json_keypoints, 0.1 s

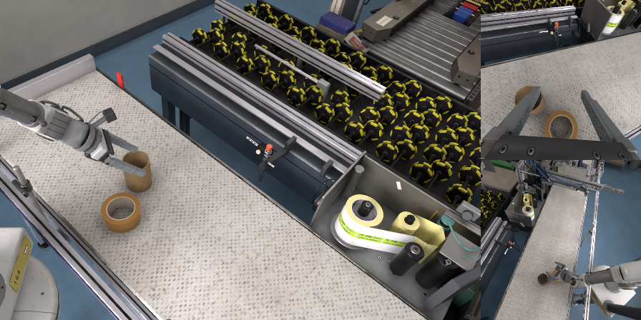R 336 345 212, 64 20 -74, 33 -94 3, 80. Camera 483 -328 1017, 12 64 -76, 99 -7 10
{"arm": {"points": [258.9, 320.5, 301.2, 319.1, 391.7, 210.6, 352.5, 297.4, 214.0]}}

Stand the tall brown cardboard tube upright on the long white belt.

{"arm": {"points": [249.2, 344.7, 273.1, 297.3, 417.1, 176.5, 335.0, 324.5, 177.6]}}
